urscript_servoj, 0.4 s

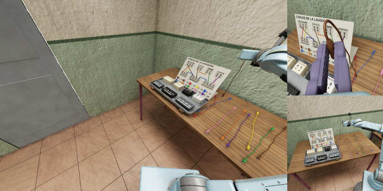R joints 93 49 107 92 89 -43 67, 569 -342 463, 92 -35 -19, -36 -93 -1, 9. Torso joints 464. Base. Camera 25 190 621, 76 5 -65, 6 -100 0
servoj([1.6314, 0.8533, 1.8673, 1.6129, 1.5499, -0.7571, 1.1638])
rq_move(223)
set_torso([0.464])
set_base([0.000, 0.000, 0.0000])

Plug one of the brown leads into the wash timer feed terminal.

servoj([1.6185, 0.8538, 1.8958, 1.5860, 1.5293, -0.7105, 1.1304])
rq_move(254)
set_base([0.000, 0.000, 0.0004])
